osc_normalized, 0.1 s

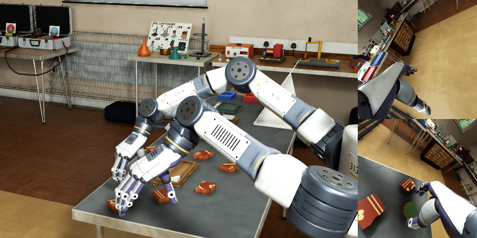R 579 -553 69, 2 -4 -100, 85 53 0, 76, tips 15 2 125, 24 92 126, 6 92 125, -10 40 66, -21 39 59. L 619 -88 218, 0 0 -100, -100 0 0, 96, tips 15 12 123, 21 -106 124, 4 -106 125, -13 -107 122, -28 -104 102. Base. Camera 796 766 688, -26 -92 -30, -96 27 2

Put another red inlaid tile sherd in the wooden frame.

[0.061, 0.093, -0.003, 0.011, 0.004, -0.073, -0.64, 0.000, -0.009, 0.000, 0.000, 0.000, 0.000, 0.000, 0.000, 0.000, 0.000, 0.000, 0.000, 0.000, 0.000, 0.000, 0.000, 0.000, 0.000, 0.000, 0.000, 0.000, -1.00, 0.000, 0.000, 0.000, 0.000, 0.000, 0.000, 0.000, 0.000, 0.000, 0.000, 0.000, 0.000, 0.000, 0.000, 0.000, 0.000, 0.000, 0.000]
